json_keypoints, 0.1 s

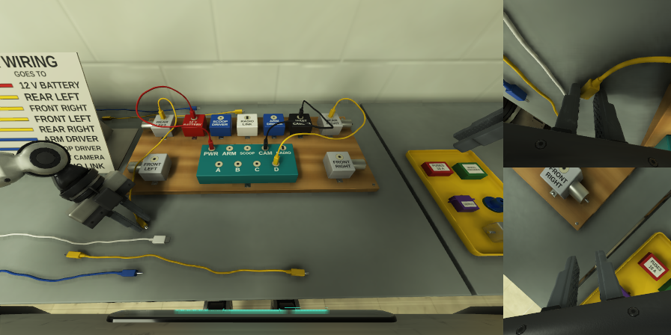R 363 -395 201, 16 26 -95, 84 -54 0, 21. L 275 262 18, -22 -49 -84, 91 -41 0, 17. Base. Head 0 53. Camera 114 0 449, 60 0 -80, 0 -100 0
{"right": {"points": [343.1, -425.7, 315.6, 345.7, -383.9, 201.3, 380.1, -406.2, 201.3]}, "left": {"points": [301.9, 320.5, 119.5, 292.1, 254.1, 18.3, 258.2, 269.3, 18.4]}, "base": [0.0, 0.0, 0.000], "head": [0.000, 0.929]}

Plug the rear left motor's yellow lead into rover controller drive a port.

{"right": {"points": [343.3, -425.7, 315.8, 345.8, -383.9, 201.5, 380.2, -406.3, 201.4]}, "left": {"points": [309.4, 334.4, 109.1, 293.6, 255.4, 18.2, 259.9, 270.5, 18.4]}, "base": [0.1, 0.0, 0.000], "head": [0.000, 0.928]}
